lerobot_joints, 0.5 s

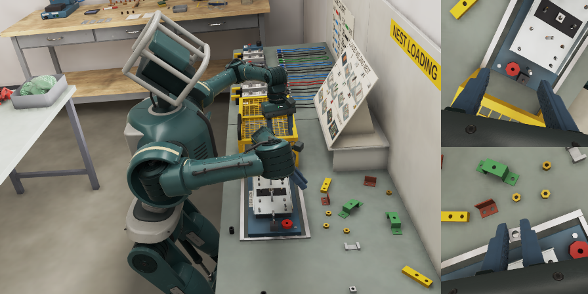R joints 103 5 -109 112 -118 83 -63, 431 26 123, 58 -6 -82, -11 -99 0, 15. L joints 84 65 -69 126 99 -94 -10, 363 222 198, 5 -17 -98, -95 -32 0, 61. Torso joints 381. Base. Camera 381 -1114 986, -15 84 -52, 99 11 -11
{"right_j1.pos": 102.7, "right_j2.pos": 5.5, "right_j3.pos": -109.0, "right_j4.pos": 111.6, "right_j5.pos": -117.7, "right_j6.pos": 83.1, "right_j7.pos": -62.6, "right_grip.pos": 14, "left_j1.pos": 83.9, "left_j2.pos": 65.4, "left_j3.pos": -68.7, "left_j4.pos": 126.4, "left_j5.pos": 99.4, "left_j6.pos": -94.0, "left_j7.pos": -9.8, "left_grip.pos": 55, "t1.pos": 380.8, "forward.pos": 0.0, "left.pos": 0.0, "turn_left.pos": 0.0}

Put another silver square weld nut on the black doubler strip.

{"right_j1.pos": 100.9, "right_j2.pos": -4.5, "right_j3.pos": -108.1, "right_j4.pos": 113.8, "right_j5.pos": -119.5, "right_j6.pos": 84.7, "right_j7.pos": -59.0, "right_grip.pos": 0, "left_j1.pos": 83.8, "left_j2.pos": 70.6, "left_j3.pos": -67.3, "left_j4.pos": 119.8, "left_j5.pos": 99.3, "left_j6.pos": -96.0, "left_j7.pos": -13.3, "left_grip.pos": 62, "t1.pos": 380.7, "forward.pos": -0.1, "left.pos": 0.0, "turn_left.pos": 0.0}
